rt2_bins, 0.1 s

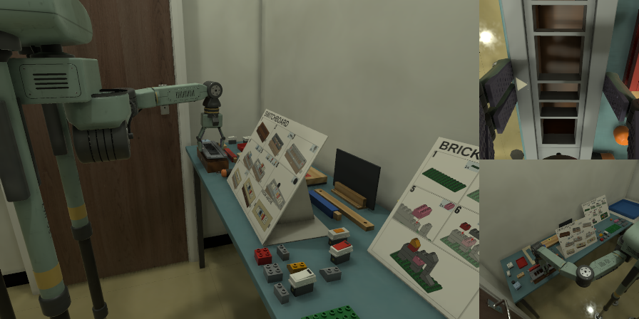R 574 485 832, -5 1 -100, 100 1 -5, 83. Base. Camera 337 -720 1184, 28 91 -32, 96 -29 -1

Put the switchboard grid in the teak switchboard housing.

0 129 127 128 128 128 128 102 128 128 128
